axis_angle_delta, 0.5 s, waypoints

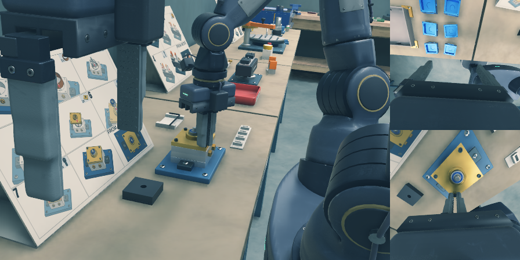R 338 -132 77, -2 2 -100, -60 -80 0, 7. L 302 386 283, 0 0 -100, 0 -100 0, 110. Base. Camera 167 624 402, 23 -90 -36, -96 -27 7

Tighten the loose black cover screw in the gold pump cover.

right position: 0.2 0.0 0.0; rotation: 0.00 0.00 -1.00 62.9; gripper: 0.0
left position: 0.0 0.0 0.0
base: 0.0 0.0 0.0
